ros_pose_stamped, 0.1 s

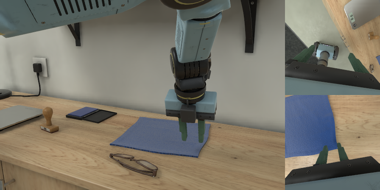R 264 -699 852, 28 -19 -94, -57 -82 0, 31. L 484 -47 1072, 0 0 -100, 0 -100 0, 110. Camera -372 -402 1142, 93 -25 -26, -26 -96 -2
right_pose: {position: {x: 0.2638, y: -0.6995, z: 0.8522}, orientation: {x: 0.941, y: -0.292, z: 0.164, w: 0.052}}
right_gripper: {position: 0.0305}
left_pose: {position: {x: 0.4844, y: -0.0466, z: 1.0722}, orientation: {x: 1.000, y: 0.000, z: 0.000, w: 0.000}}
left_gripper: {position: 0.1100}

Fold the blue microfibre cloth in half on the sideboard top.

right_pose: {position: {x: 0.2646, y: -0.6960, z: 0.8422}, orientation: {x: 0.941, y: -0.292, z: 0.163, w: 0.052}}
left_pose: {position: {x: 0.4844, y: -0.0466, z: 1.0721}, orientation: {x: 1.000, y: 0.000, z: 0.000, w: 0.000}}
